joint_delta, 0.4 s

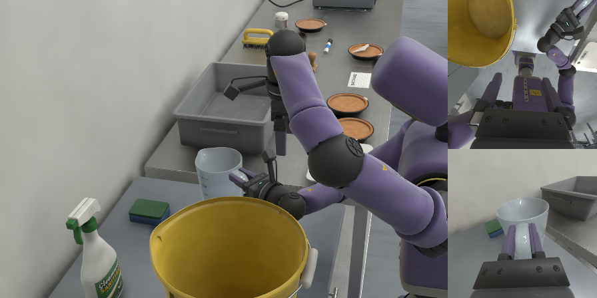R joints 41 14 -58 93 -51 -90 -102, 475 -113 151, 85 -53 0, -53 -85 1, 22. L joints 136 24 -89 77 126 -115 62, 319 75 392, 0 0 -100, 0 -100 0, 68. Torso joints 426. Camera 139 945 942, 28 -79 -54, -95 -29 -6

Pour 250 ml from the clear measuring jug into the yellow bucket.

R509500502509497497488478 L500500500501500500500500
